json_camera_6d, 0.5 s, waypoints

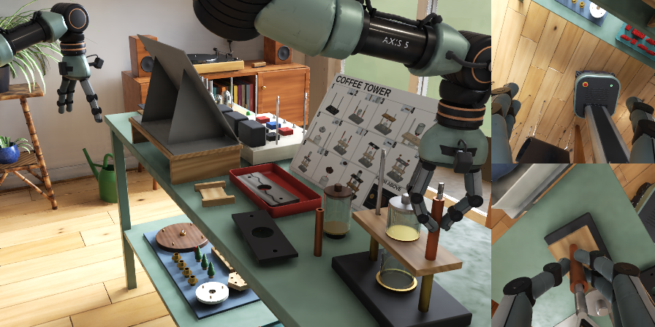R 285 82 738, -4 93 36, -99 -10 14, 3, tips 0 -10 145, 12 9 146, -12 11 146. L -425 -133 1290, 0 93 35, 77 23 -60, 126, tips 0 75 145, 12 -74 147, -12 -74 147. Base. Camera 525, 0 -93 -36
{"right": {"position": [0.285, 0.082, 0.738], "rotation": [-0.164, 0.354, -0.921, -0.986, -0.097, 0.139], "gripper": 0.003, "thumb": [0.000, -0.010, 0.145], "index": [0.012, 0.009, 0.146], "middle": [-0.012, 0.011, 0.146]}, "left": {"position": [-0.425, -0.133, 1.290], "rotation": [0.638, -0.274, 0.720, 0.770, 0.225, -0.596], "gripper": 0.126, "thumb": [0.000, 0.075, 0.145], "index": [0.012, -0.074, 0.147], "middle": [-0.012, -0.074, 0.147]}, "base": [0.000, 0.000, 0.000]}

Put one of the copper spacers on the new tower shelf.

{"right": {"position": [0.284, 0.084, 0.738], "rotation": [-0.165, 0.353, -0.921, -0.985, -0.099, 0.138], "gripper": 0.010, "thumb": [0.000, -0.014, 0.145], "index": [0.012, 0.013, 0.146], "middle": [-0.012, 0.015, 0.146]}, "left": {"position": [-0.425, -0.133, 1.289], "rotation": [0.638, -0.274, 0.720, 0.770, 0.225, -0.597], "gripper": 0.126, "thumb": [0.000, 0.075, 0.145], "index": [0.012, -0.074, 0.147], "middle": [-0.012, -0.074, 0.147]}, "base": [0.000, 0.000, 0.000]}
